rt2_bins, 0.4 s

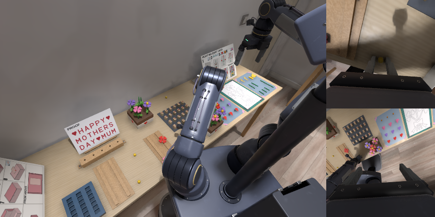R 401 -253 522, 0 0 -100, 0 -100 0, 110. L 308 8 15, 0 0 -100, 59 -81 0, 30. Base. Camera -150 361 924, 65 -24 -73, -30 -95 4

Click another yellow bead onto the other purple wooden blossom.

0 128 128 128 128 128 128 0 128 128 129 128 128 128 255 128 128 128
